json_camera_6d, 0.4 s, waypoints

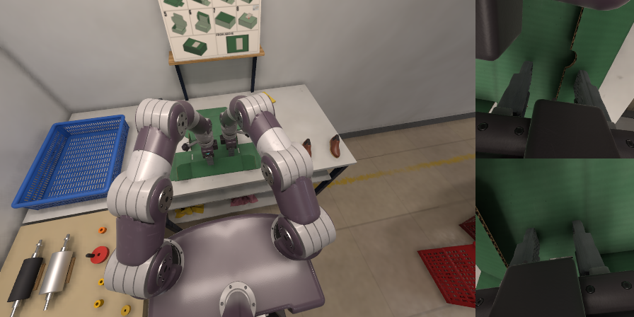R -37 -43 900, 0 54 84, -19 -83 53, 44. L -135 -5 842, 0 52 85, 19 84 -51, 54. Base. Head -11 57. Camera 749, 0 -54 -84
{"right": {"position": [-0.037, -0.043, 0.900], "rotation": [-0.982, 0.160, -0.103, -0.190, -0.827, 0.529], "gripper": 0.044}, "left": {"position": [-0.135, -0.005, 0.842], "rotation": [0.982, -0.163, 0.098, 0.190, 0.836, -0.515], "gripper": 0.054}, "base": [0.000, 0.000, 0.000], "head": [-0.199, 0.999]}

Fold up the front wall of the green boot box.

{"right": {"position": [-0.037, -0.036, 0.909], "rotation": [-0.982, 0.157, -0.103, -0.188, -0.829, 0.527], "gripper": 0.044}, "left": {"position": [-0.135, -0.003, 0.848], "rotation": [0.983, -0.150, 0.102, 0.181, 0.856, -0.484], "gripper": 0.053}, "base": [-0.001, 0.000, 0.000], "head": [-0.212, 0.992]}
